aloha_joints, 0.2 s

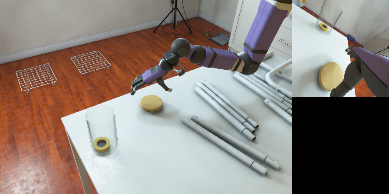R joints 19 2 114 4 -78 -3, 453 -153 856, 1 0 -100, 93 -36 1, 93, tips 14 -36 106, 20 130 100, 4 128 105, -13 125 105, -32 120 82. Torso joints 360. Camera 914 550 1529, -41 -66 -63, -85 52 0
[0.339, 0.031, 1.983, 0.078, -1.356, -0.052, 1.00, 0.014, -0.036, 0.106, 0.020, 0.130, 0.100, 0.004, 0.128, 0.105, -0.013, 0.125, 0.105, -0.032, 0.120, 0.082, 0.360]

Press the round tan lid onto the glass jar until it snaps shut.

[0.339, 0.030, 1.983, 0.077, -1.356, -0.050, 1.00, 0.015, -0.037, 0.105, 0.021, 0.131, 0.099, 0.004, 0.132, 0.103, -0.013, 0.133, 0.099, -0.032, 0.124, 0.077, 0.360]
